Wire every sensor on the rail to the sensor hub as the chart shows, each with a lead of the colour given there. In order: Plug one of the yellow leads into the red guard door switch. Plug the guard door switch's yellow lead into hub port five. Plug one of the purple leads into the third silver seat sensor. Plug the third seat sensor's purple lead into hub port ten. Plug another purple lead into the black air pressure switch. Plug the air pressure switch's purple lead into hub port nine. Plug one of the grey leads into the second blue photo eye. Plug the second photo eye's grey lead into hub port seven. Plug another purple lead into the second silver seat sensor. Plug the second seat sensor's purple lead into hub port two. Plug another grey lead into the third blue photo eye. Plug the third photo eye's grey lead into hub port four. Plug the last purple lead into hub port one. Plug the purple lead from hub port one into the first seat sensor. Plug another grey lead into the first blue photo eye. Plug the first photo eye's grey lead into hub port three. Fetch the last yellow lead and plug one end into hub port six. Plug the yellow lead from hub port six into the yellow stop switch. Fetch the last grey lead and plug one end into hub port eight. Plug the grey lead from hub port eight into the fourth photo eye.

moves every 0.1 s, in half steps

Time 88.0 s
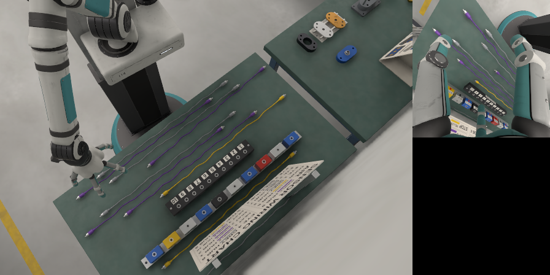C570 R403762317500600500584500555158t500410647i585472647m553573647r447573647l415472647e412627387

R499498502t500501500i498501500m499499500r501499500l502501500
Rt500503500i495502501m497496501r503496501l505502501
Rt500526507i484505505m490487505r510487505l516505505
Rt500526506i484505504m490486504r510486504l516505504
Rt500526505i484505504m490486504r510486504l516505504
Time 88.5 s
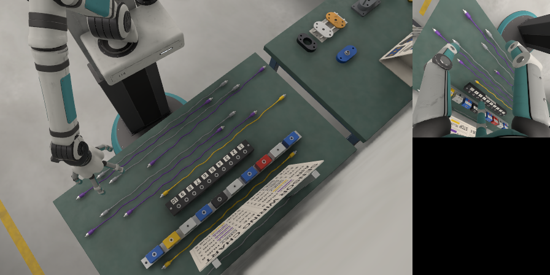C570 R403762317500600500584500554133t500431652i573476650m545562650r455562650l427476650e412627387

Rt500517501i484505502m490486502r510486502l516505502
Rt500513500i484505502m490486502r510486502l516505502
Rt500510499i484505501m490486501r510486501l516505501
Rt500508498i484505500m490486500r510486500l516505500
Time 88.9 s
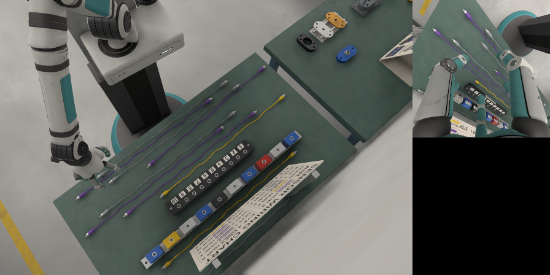C570 R403762317500600500584500554093t500450653i554482653m533546653r467546653l446482653e412627387

Rt500509497i484505499m490486499r510486499l512504499
Rt500510496i484505498m490487498r510487498l508503498
Rt500510495i485505497m490487497r510487497l505502498
Ri486505496m491487496r508488496l505502498
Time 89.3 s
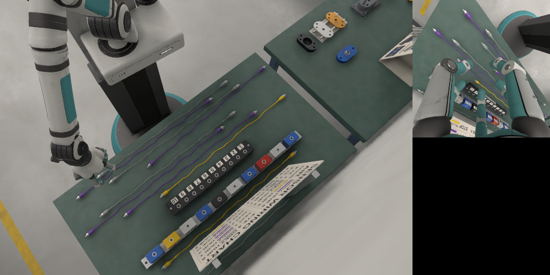C570 R403762317500600500584500554058t500462648i535488651m521530651r479530651l459487651e412627387

Ri489504496m491487495r506491496l505502498
Ri492503497m491487495r504494497l505501498
Ri496501498m491488493l504501497
R498498504m492488493l504501497
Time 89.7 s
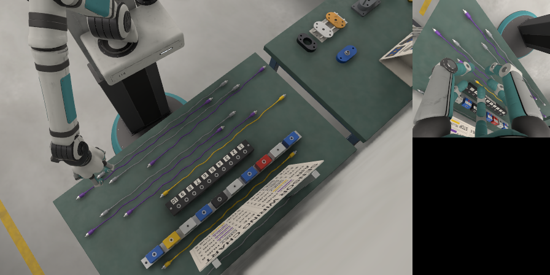C570 R403762317500600500584500554037t500466646i524492647m512516646r485521647l464488649e412627387

Rm492489492
Rm492489491
Rm492490491
Rm493490490
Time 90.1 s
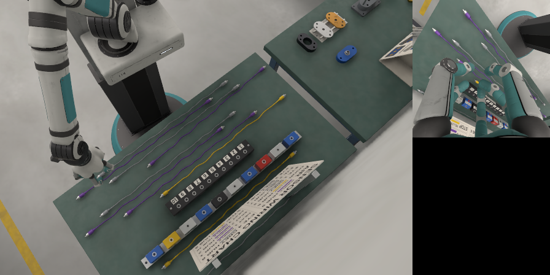C570 R403762317500600500584500554024t500465646i523492647m501501635r485520647l467489646e412627388

R502494501500502500500m493491489
R506478492496512500500m494491489
R513458482493524501500m494492488
R522436473489538499500m495493488
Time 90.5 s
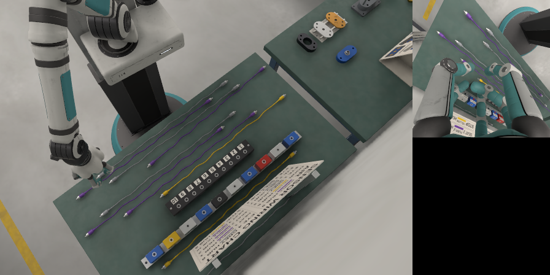C570 R404758315499600497589502546032t500466646i523492647m493490622r485520647l467489646e413625390

R527420466487546498500m495493488
R532412466486550496500m496494488
R532408469486552493500m497496490
R534408474486554491500m499498492
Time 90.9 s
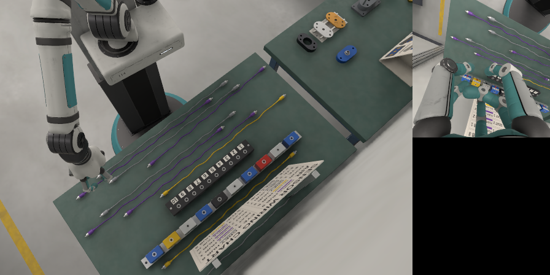C570 R410742308499599489599503515037t500466646i523492647m488483609r485520647l467489646e416621400

R535406477486552491500m500499494
R535406483485552489500m500500494
R535404488485552486500m500500495
R535404492485550484500m500501495
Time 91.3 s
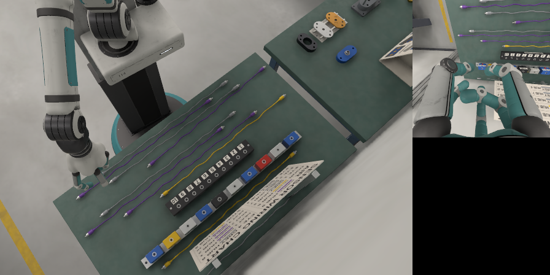C570 R419718302500597476595493471038t500466646i523492647m487482600r485520647l467489646e417618411

R537404497488550483500m500501495
R538402500487550481500m500501495
R535404506488548479500
R533404509489548477500
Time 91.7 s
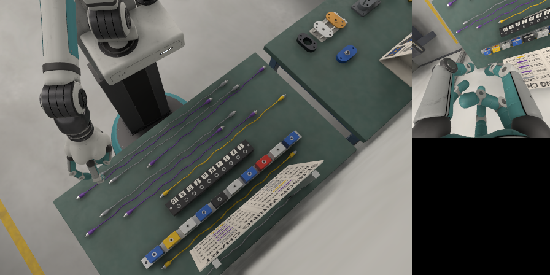C570 R427700301502595467579478443037t500466646i523492647m487483594r485520647l467489646e417617422

R533404514490548475500
R533404520488548474500
R531406524491546473500
R527414526492540474500
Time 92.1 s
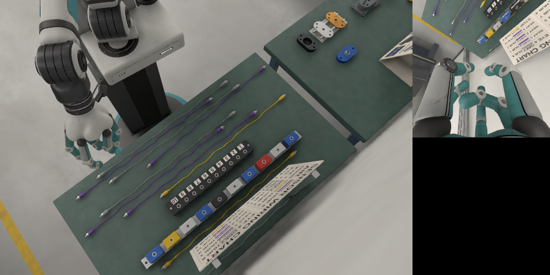C570 R434679305505591458548461422037t500466646i523492647m487483593r485520647l467489646e416617433

R522426524493536477500
R517442519494528480500
R512458517496520485500
R505478509497510492500
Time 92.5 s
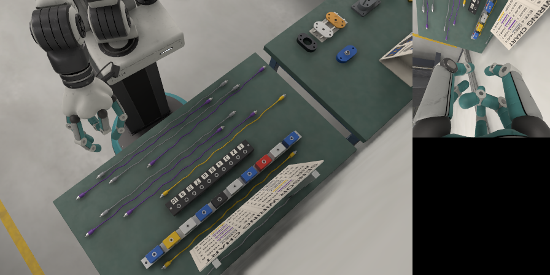C570 R440663310509587451518451415037t500466646i523492647m487483593r485520647l467489646e415618440

hold
hold
hold
hold
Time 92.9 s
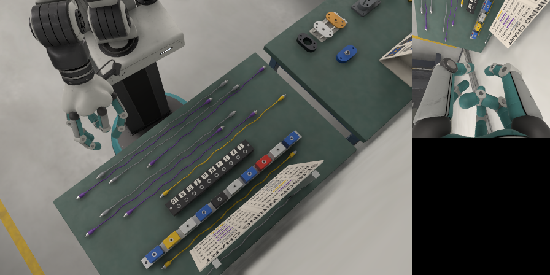C570 R440662310509587451517450415037t500466646i523492647m487483593r485520647l467489646e415618440

R496500498
hold
hold
hold
B495499502
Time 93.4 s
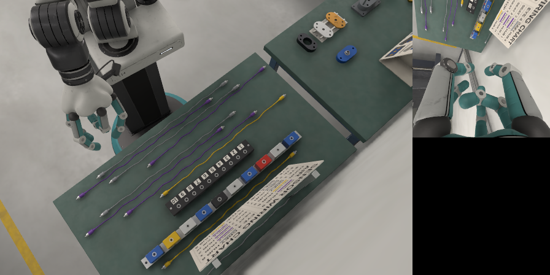C570 R440662310509587451517450415037t500466646i523492647m487483593r485520647l467489646e415618440

B483497508
B467495516
R488494510 B455493521
B449492523
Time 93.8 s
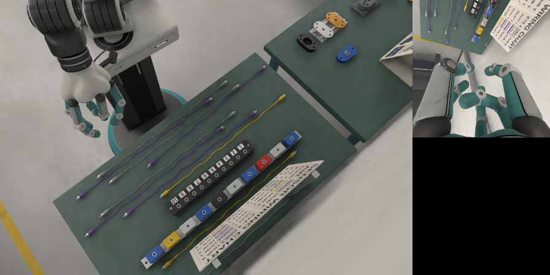C570 R437662321511587451521450416037t500466646i523492647m487483593r485520647l467489646e406618451

B451492523
B459493520
B473495514
B489498506
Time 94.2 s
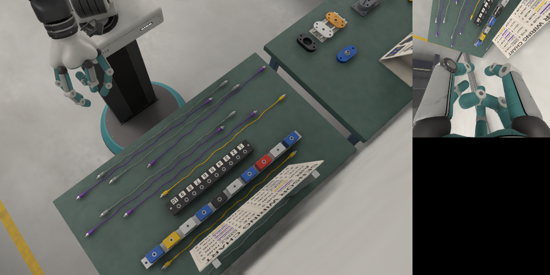C570 R431662336514586452525450417037t500466646i523492647m487483593r485520647l467489646e393618463

hold
hold
hold
hold
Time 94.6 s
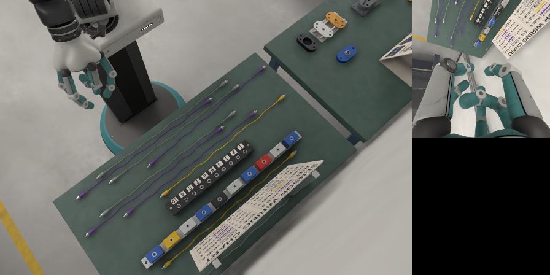C570 R432663335514587452526450417037t500466646i523492647m487483593r485520647l467489646e393618463

hold
hold
hold
hold
